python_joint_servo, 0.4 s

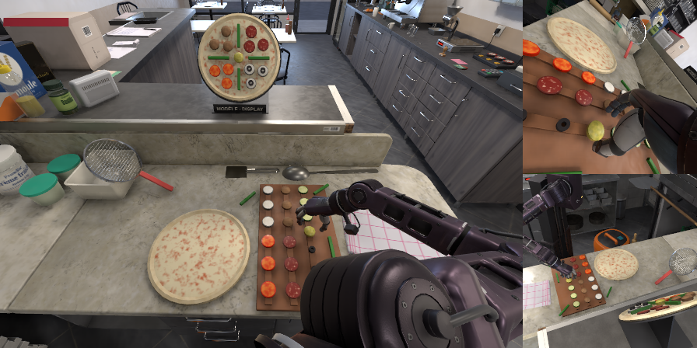R joints 118 134 -133 113 85 -47 -37, 236 -434 62, 0 0 -100, 96 27 0, 50, tips 13 8 105, 20 71 105, 5 71 105, -8 34 55, -18 33 50. Torso joints 855. Base. Head -48 44. Camera 103 -65 629, 48 -53 -70, -75 -67 0
arm.servo_j([2.061, 2.340, -2.322, 1.977, 1.486, -0.815, -0.648])
arm.gripper.move(0.050)
arm.move_thumb(0.013, 0.008, 0.105)
arm.move_index(0.020, 0.071, 0.105)
arm.move_middle(0.005, 0.071, 0.105)
arm.move_ring(-0.008, 0.034, 0.055)
arm.move_little(-0.018, 0.033, 0.050)
torso.move(0.855)
base.move(0.000, 0.000, 0.000)
head.move(-0.843, 0.775)

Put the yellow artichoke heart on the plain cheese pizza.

arm.servo_j([2.104, 2.337, -2.419, 1.920, 1.473, -0.757, -0.689])
arm.move_ring(-0.008, 0.033, 0.055)
arm.move_little(-0.018, 0.033, 0.051)
